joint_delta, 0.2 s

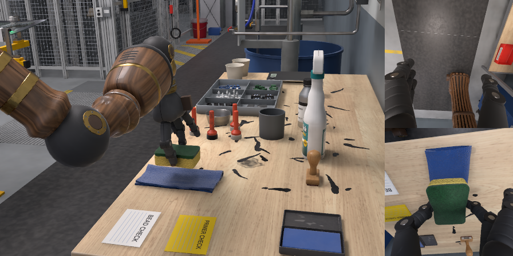R joints 16 38 90 29 -105 -1, 512 -512 975, 0 -15 -99, 100 -2 0, 49, tips 0 -34 146, 23 100 131, 0 33 147, -23 100 131. L joints 53 0 62 0 -114 90, 699 238 1088, 0 0 -100, 0 -100 0, 126, tips 0 76 145, 23 -74 147, 0 -74 147, -23 -74 147. Torso joints 885. Camera -414 -805 1378, 91 25 -33, 25 -97 -4

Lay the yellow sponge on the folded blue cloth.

R498502501502500501485t500503500i500500500m500495499r500500500 L500501500500499499500
